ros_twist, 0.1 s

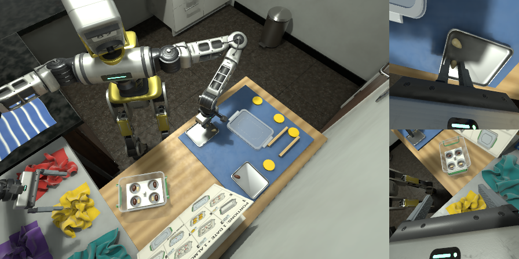R 510 -226 199, -1 71 -71, 100 1 0, 110. L 235 357 26, 0 0 -100, 60 -80 0, 21. Base. Camera 725 230 960, -45 6 -89, 15 99 -1

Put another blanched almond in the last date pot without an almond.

right_twist: {linear: {x: 0.000, y: 0.000, z: 0.000}, angular: {x: 0.00, y: 0.00, z: 0.00}}
right_gripper: {position: 0.110}
left_twist: {linear: {x: 0.001, y: 0.001, z: -0.003}, angular: {x: 0.00, y: 0.00, z: 0.00}}
left_gripper: {position: 0.018}
cmd_vel: {linear: {x: 0.000, y: 0.000}, angular: {z: 0.00}}
